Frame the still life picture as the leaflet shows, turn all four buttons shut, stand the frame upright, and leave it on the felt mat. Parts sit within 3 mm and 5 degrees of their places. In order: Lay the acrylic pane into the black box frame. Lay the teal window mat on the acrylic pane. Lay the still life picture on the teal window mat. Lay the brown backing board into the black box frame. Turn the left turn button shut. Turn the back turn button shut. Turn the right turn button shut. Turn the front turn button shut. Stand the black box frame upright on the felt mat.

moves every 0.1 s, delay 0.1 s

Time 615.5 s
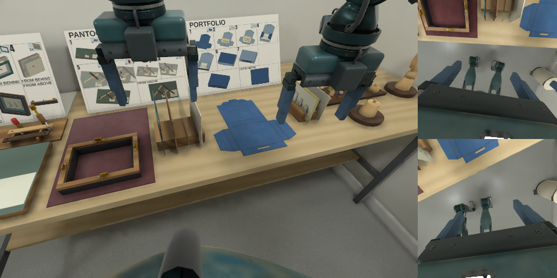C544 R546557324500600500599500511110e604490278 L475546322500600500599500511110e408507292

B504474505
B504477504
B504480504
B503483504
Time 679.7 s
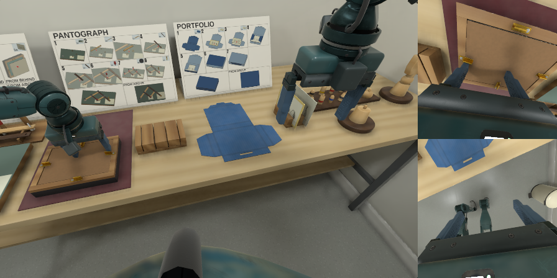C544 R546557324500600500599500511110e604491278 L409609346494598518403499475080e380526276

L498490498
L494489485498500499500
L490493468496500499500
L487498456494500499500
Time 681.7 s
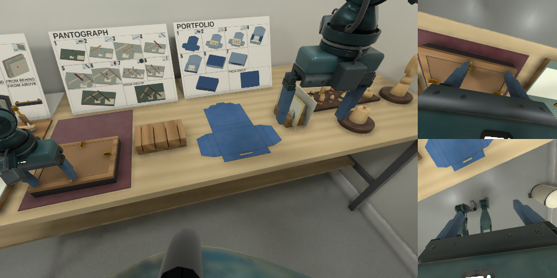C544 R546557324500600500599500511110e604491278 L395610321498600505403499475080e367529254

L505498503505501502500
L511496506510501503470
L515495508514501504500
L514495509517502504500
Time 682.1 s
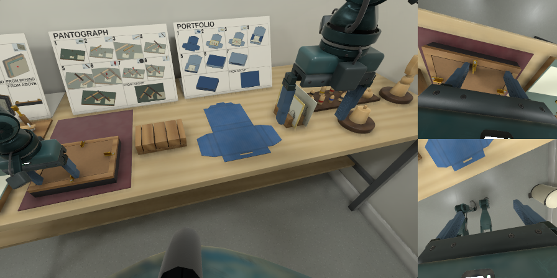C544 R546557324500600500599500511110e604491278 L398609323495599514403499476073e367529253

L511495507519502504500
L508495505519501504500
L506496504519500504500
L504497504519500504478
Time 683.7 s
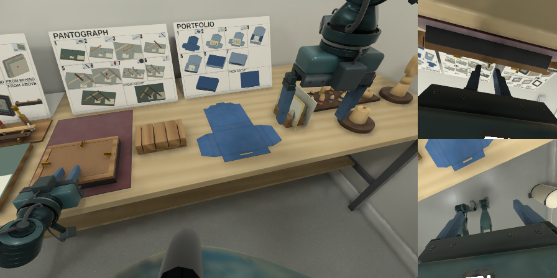C544 R546557324500600500599500511110e604491278 L403606328477528593403499477028e365545244

L500499500508500502500
L500499500
hold
hold
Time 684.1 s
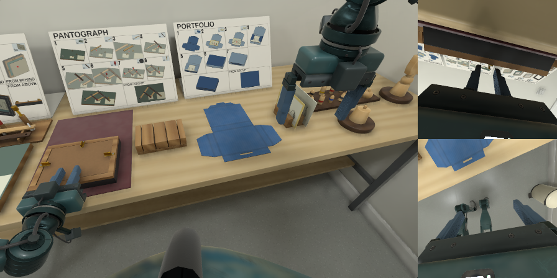C544 R546557324500600500599500511110e604491278 L404605328477518596403499477028e366548247

hold
L499502502
L499504503
L499505502
L500505501
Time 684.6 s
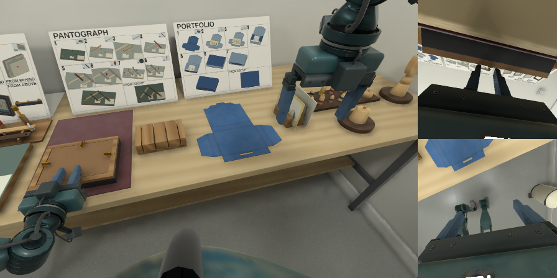C544 R546557324500600500599500511110e604491278 L403606329477518596403499477028e366548247

hold
hold
hold
L499500500500500500472
hold
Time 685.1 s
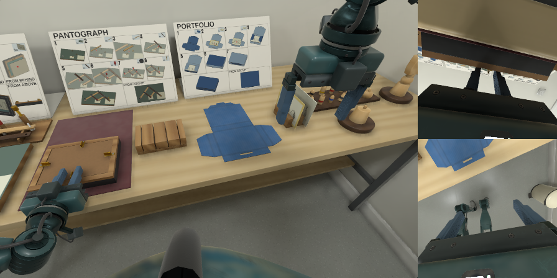C544 R546557324500600500599500511110e604491278 L403607329477518596403499477028e366549248

hold
hold
hold
L500501500
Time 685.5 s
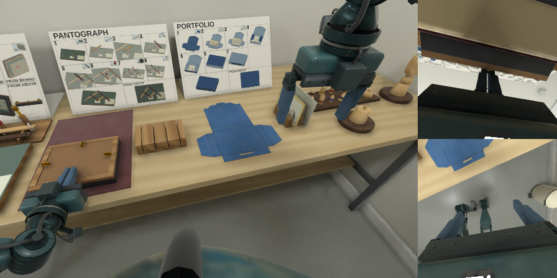C544 R546557324500600500599500511110e604491278 L403607329477518596403499477003e366549248

hold
hold
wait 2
L500497501497500500500
L499493503494500499500
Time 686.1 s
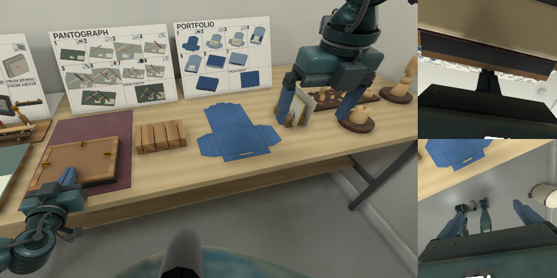C544 R546557324500600500599500511110e604491278 L403607329477518596403499477002e366549248

L499489504491500498500
L499487504490500497500
L499484505489500497500
L499482505488500497500
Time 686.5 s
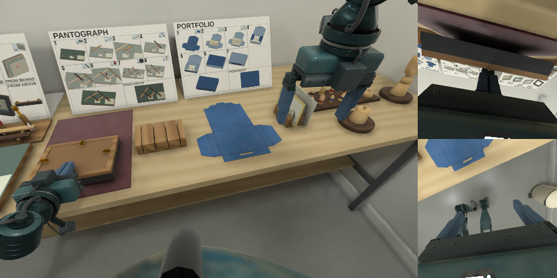C544 R546557324500600500599500511110e604491278 L403603331478534591403499477002e365544244

L499481505486500497500
L499481506486500497500
L498482506486499497500
L498482506485499497500
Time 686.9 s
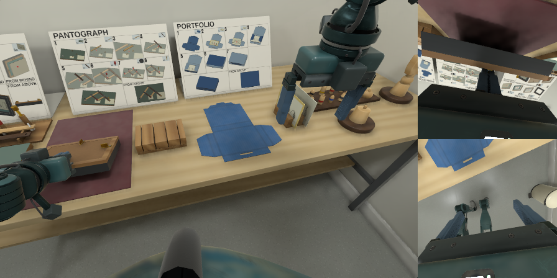C544 R546557324500600500599500511110e604491278 L402596333480554581403499477002e363538240

L499483506484500496500
L499484506484500496500
L499486505484500496500
L499487505484500496500e505486516
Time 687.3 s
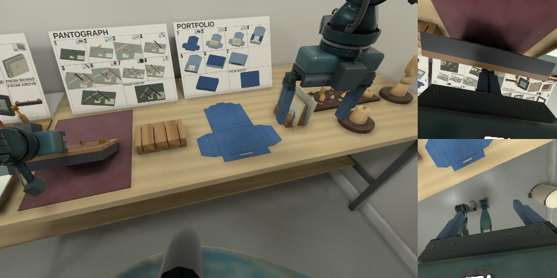C544 R546557324500600500599500511110e604491278 L401590335483574565403499476002e364533243

L499488505484500496500e506485518
L500489505484500496500e508486521
L500492504484500496500
L499493504485500497500
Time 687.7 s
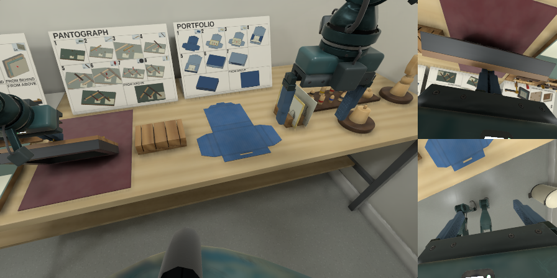C544 R546557324500600500599500511110e604490278 L401585338489589544403499477002e366527250

L499493505485500497500
L500495505484500496500
L500497505483499496500
L499498504484499496500
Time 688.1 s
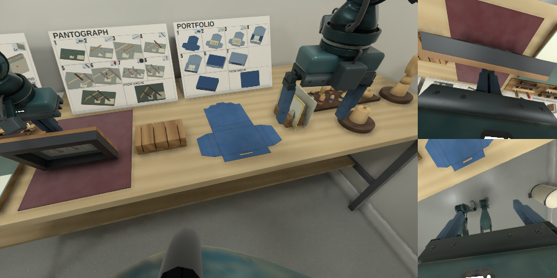C544 R546557324500600500599500511110e604490278 L401583339495598520403499477002e370523260

L499499504485500497500
L499501504485500497500
L500502503485500497500e518498526
L500502503487500497500
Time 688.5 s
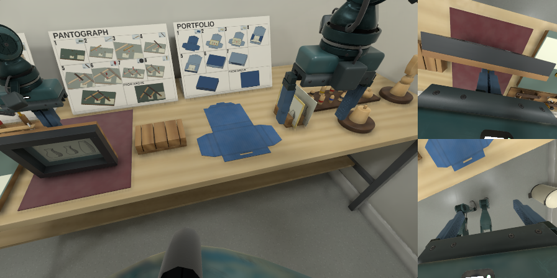C544 R546557324500600500599500511110e604491278 L400584341500600496403499477002e377523271

L499502502489500498500
L499502502491500498500
L500500501495500499500
hold
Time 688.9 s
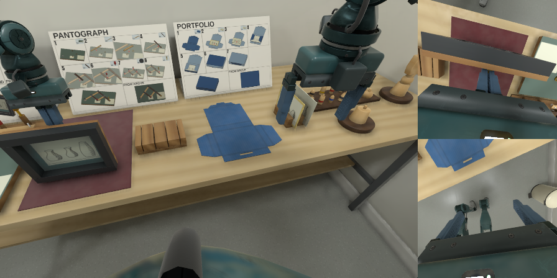C544 R546557324500600500599500511110e604491278 L400585342504598481403499477002e383523279

L500498500499500500500
hold
hold
hold
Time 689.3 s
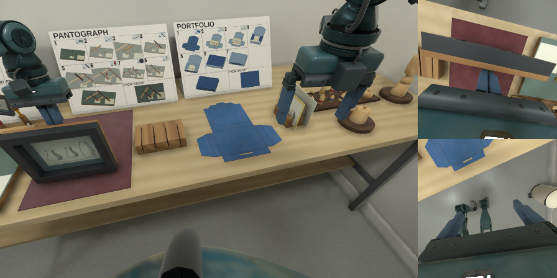C544 R546557324500600500599500511110e604491278 L400585342504598480403499477002e384524280

L500500498501500500500
L500502497502500500500
L500502496
L500502497501500499500
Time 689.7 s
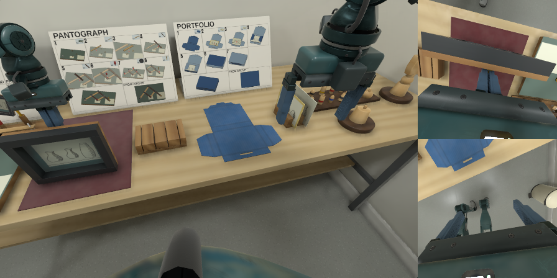C544 R546557324500600500599500511110e604491278 L400586342504598483403499477002e383524279

L500502499
L500501499
hold
hold
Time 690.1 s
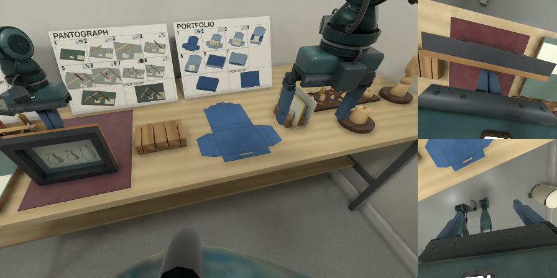C544 R546557324500600500599500511110e604491278 L400587341504599484403501477002e382524277

L500501500500500500526
hold
hold
L500500499
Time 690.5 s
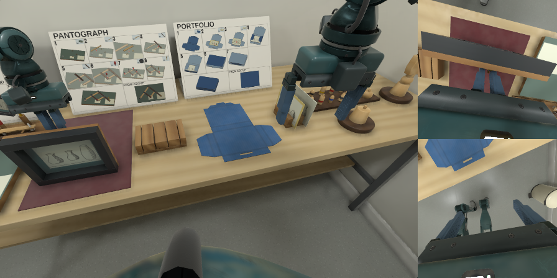C544 R546557324500600500599500511110e604491278 L400587341504599484403501477016e382525277

hold
hold
L500497501
L499493503501500501500
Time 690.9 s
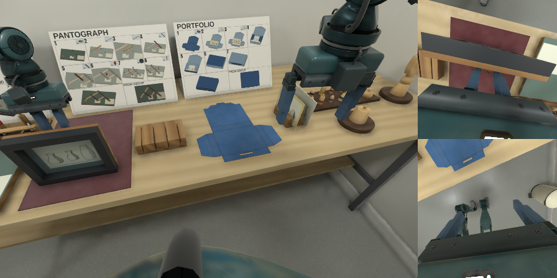C544 R546557324500600500599500511110e604491278 L400587341504599484403500477028e381525277

L499487506502500501500
L499483507503500501500
L499478507505500501532e500487496
L498473506509500502500
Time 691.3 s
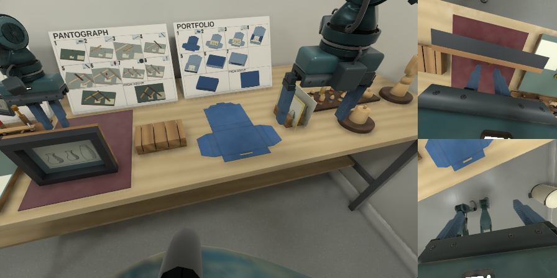C544 R546557324500600500599500511110e604491278 L400581343503599487403500477029e382523277

L498468504512500503500
L499465501513500503500
L500465499512500502500
L501469498510500502500
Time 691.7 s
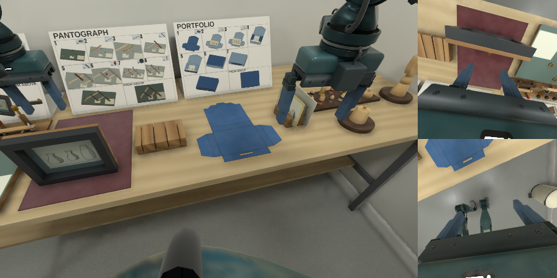C544 R546557324500600500599500511110e604491278 L399567345499600505403500477060e379517272

L501479498507500502500
hold
L500499500
hold
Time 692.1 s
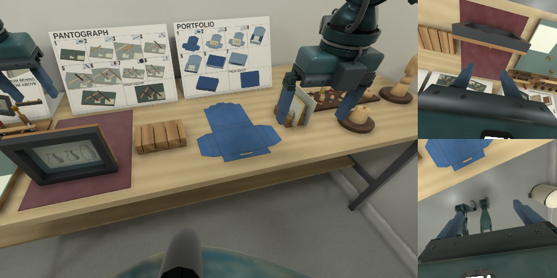C544 R546557324500600500599500511110e604491278 L399560344497599513403500477060e376515267

hold
hold
hold
hold
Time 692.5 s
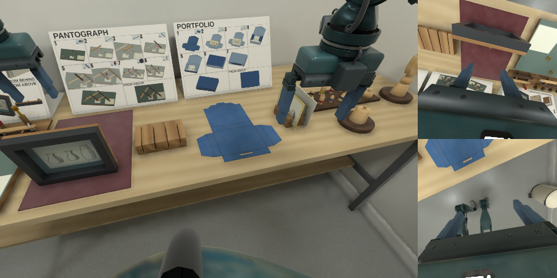C544 R546557324500600500599500511110e604491278 L399560344497599513403500477060e376515267

hold
hold
hold
hold
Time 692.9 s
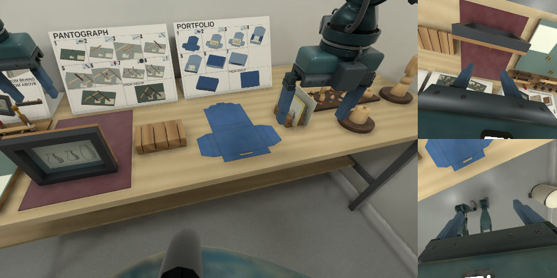C544 R546557324500600500599500511110e604491278 L399560344497599513403500477060e376515267

done
